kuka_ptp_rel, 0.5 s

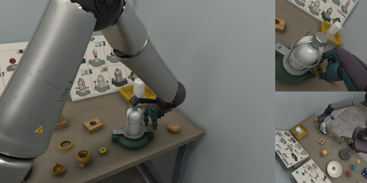R joints 17 36 -2 100 60 37 -104, 570 -56 66, 1 0 -100, 78 63 1, 2, tips 2 35 125, 28 59 125, 6 45 69, -10 42 60, -22 41 55. Torso joints 587. Camera 6 -278 558, 77 39 -50, 48 -87 6

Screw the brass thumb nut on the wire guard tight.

GRIP(0.0)
SET_thumb({thumb_x 7.0, thumb_y -1.3, thumb_z -2.0})
SET_index({index_x -6.0, index_y 2.6, index_z -0.2})
SET_ring({ring_x 0.1, ring_y 0.0, ring_z 1.6})
SET_little({little_x -0.2, little_y 0.0, little_z 0.9})
